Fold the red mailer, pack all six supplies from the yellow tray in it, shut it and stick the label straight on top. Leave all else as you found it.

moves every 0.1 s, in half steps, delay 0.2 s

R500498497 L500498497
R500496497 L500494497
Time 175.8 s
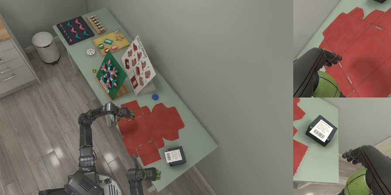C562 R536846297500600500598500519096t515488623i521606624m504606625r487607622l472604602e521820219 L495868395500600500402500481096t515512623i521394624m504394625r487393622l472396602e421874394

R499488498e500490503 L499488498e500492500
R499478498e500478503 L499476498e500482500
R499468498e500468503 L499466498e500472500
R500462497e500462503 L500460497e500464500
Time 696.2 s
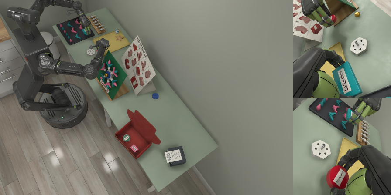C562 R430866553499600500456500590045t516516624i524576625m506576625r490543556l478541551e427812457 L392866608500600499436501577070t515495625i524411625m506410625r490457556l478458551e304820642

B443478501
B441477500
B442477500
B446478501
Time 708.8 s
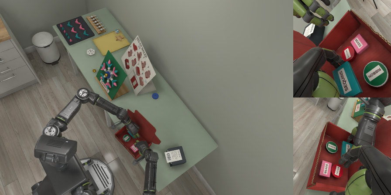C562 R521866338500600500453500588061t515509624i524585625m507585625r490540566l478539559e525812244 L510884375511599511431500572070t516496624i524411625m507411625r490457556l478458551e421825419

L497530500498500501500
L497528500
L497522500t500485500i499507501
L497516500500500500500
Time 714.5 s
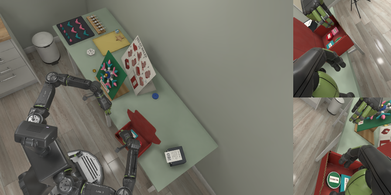C562 R493866358500600501453499588061t515509624i524585625m507585625r490540566l478539559e496812264 L454865412499600500433499575056t515488624i523418626m506418625r490460566l479461560e365820447

B501536500
B501540500
B501544500
B501548500
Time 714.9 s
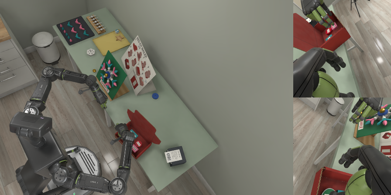C562 R485866370500600500453500588061t515509624i524585625m507585625r490540566l478539559e489812275 L445865424500600500433500575056t515488624i523418626m506418625r490460566l479461560e358820458

B501552500
B501555500
B502558500
B502561500
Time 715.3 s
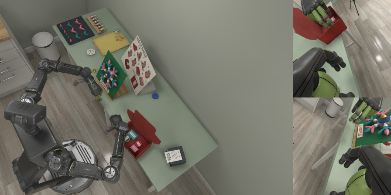C562 R473865386500600500453500588061t515509624i524585625m507585625r490540566l478539559e477812292 L434865441500600500433500575056t515488624i523418626m506418625r490460566l479461560e346820475

B502563500
B501565500
B501566501
B502567501
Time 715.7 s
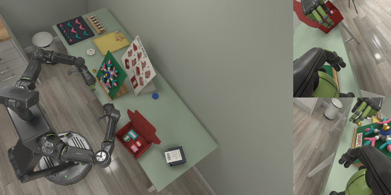C562 R459866408500600500453500588061t515509624i524585625m507585625r490540566l478539559e463812314 L419865463500600500433500575056t515488624i523418626m506418625r490460566l479461560e332820497

B502568500
B502568500
B502568500
B502568500
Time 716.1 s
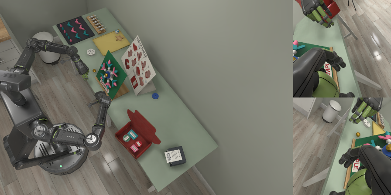C562 R442865433500600500453500588061t515509624i524585625m507585625r490540566l478539559e446812338 L403865487500600500433500574056t515488624i523418626m506418625r490460566l479461560e315820521

B501567500
B501565500
B502563500
B502561500
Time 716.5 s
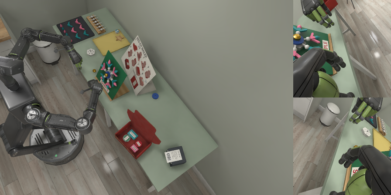C562 R425865457500600500453500588061t515509624i524585625m507585625r490540566l478539559e430812363 L386865512500600500433500574056t515488624i523418626m506418625r490460566l479461560e299820545

B501559501
B501556500
B502553500
B501549500
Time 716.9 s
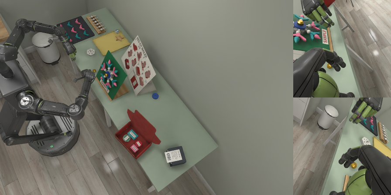C562 R410865480500600500453500588061t515509624i524585625m507585625r490540566l478539559e415812385 L371865534500600500433500574056t515488624i523418626m506418625r490460566l479461560e284820568

B501546500
B501542500
B501537500
B501532500
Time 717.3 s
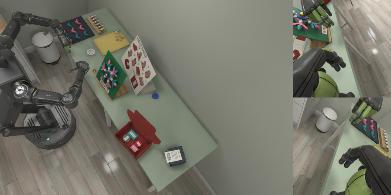C562 R398865498500600500453500588061t515509624i524585625m507585625r490540566l478539559e403812403 L359865553500600500433500574056t515488624i523418626m506418625r490460566l479461560e271820586

B501528500
B500523500
B500518500
B500513500
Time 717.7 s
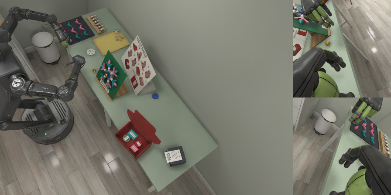C562 R390865510500600500453500588061t515509624i524585625m507585625r490540566l478539559e395812415 L351865565500600500433500574056t515488624i523418626m506418625r490460566l479461560e263820598

B500508500
B501504500
B506502500
B513504500
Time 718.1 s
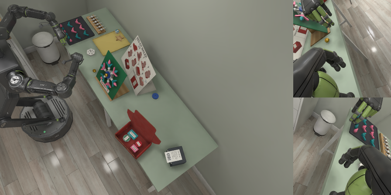C562 R386865515500600500453500588061t515509624i524585625m507585625r490540566l478539559e391812420 L347865570500600500433500574056t515488624i523418626m506418625r490460566l479461560e260820603

B522507500
B531511500
B539514500
B545516500
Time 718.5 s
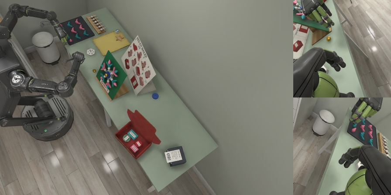C562 R389865518500600501453500588061t515509624i524585625m507585625r490540566l478539559e394812425 L350865573500600500433500574056t515488624i523418626m506418625r490460566l479461560e263820607

B550517500
B553518500
B555519500
B556520499
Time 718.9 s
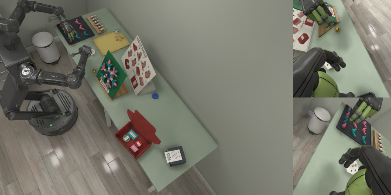C562 R401865536500600500453500588061t515509624i524585625m507585625r490540566l478539559e406812442 L362865590500600500433500574056t515488624i523418626m506418625r490460566l479461560e275820624

B555520499
B553519500
B549517500
B544515500
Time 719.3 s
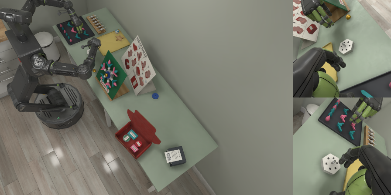C562 R416866556500600500453500588061t515509624i524585625m507585625r490540566l478539559e420812462 L377865611500600500433500575056t515488624i523418626m506418625r490460566l479461560e289820645

B537513500
B530510500
B522507500
B513505500
